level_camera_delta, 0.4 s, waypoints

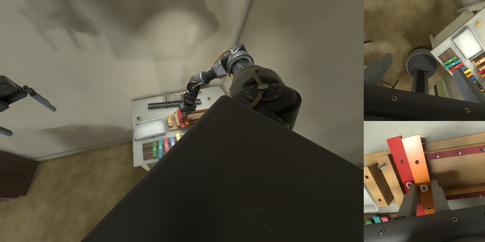R 22 745 525, -17 98 -4, 96 17 24, 24. L -473 314 209, 0 100 0, 66 0 75, 110. Base. Head -49 57. Camera 818, 0 84 54, 100 0 0

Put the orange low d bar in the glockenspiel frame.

R500501500500500500476 L500500500 B500500500 E501500
